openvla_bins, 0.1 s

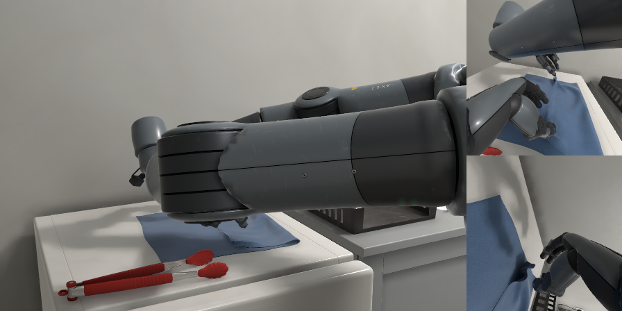R -85 74 1256, 68 63 39, -33 -22 92, 43, tips 17 17 123, 26 77 124, 6 77 124, -13 40 66. L -7 125 1057, 43 57 69, 76 17 -62, 42, tips 17 -17 124, 26 -76 125, 6 -77 124, -13 -40 67. Camera 1257, -2 -98 -21

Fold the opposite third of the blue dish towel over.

122 121 124 125 127 133 114 128 128 128 128 128 128 128 128 128 128 128 128 124 123 122 123 130 133 113 128 128 128 128 128 128 128 128 128 128 128 128
